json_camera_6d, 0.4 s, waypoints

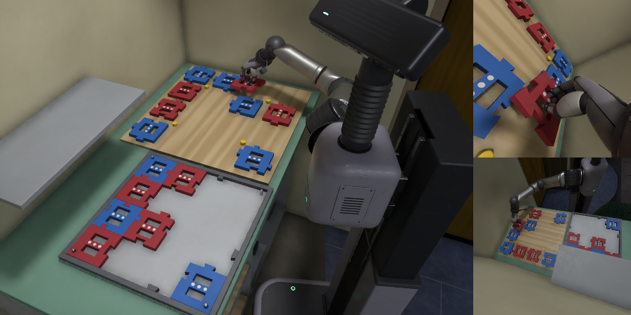R 51 -293 1432, 3 69 73, -85 -36 38, 10, tips 15 35 104, 17 59 107, 3 58 109, -8 34 54. Base. Camera 1655, 0 -73 -69
{"arm": {"position": [0.051, -0.293, 1.432], "rotation": [-0.524, 0.629, -0.573, -0.851, -0.361, 0.381], "gripper": 0.010, "thumb": [0.015, 0.035, 0.104], "index": [0.017, 0.059, 0.107], "middle": [0.003, 0.058, 0.109], "ring": [-0.008, 0.034, 0.054]}, "base": [0.000, 0.000, 0.000]}

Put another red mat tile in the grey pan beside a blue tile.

{"arm": {"position": [-0.034, -0.223, 1.351], "rotation": [-0.876, 0.377, -0.301, -0.479, -0.605, 0.636], "gripper": 0.000, "thumb": [0.016, 0.052, 0.097], "index": [0.017, 0.048, 0.104], "middle": [0.003, 0.052, 0.107], "ring": [-0.008, 0.034, 0.053]}, "base": [0.000, 0.000, 0.000]}
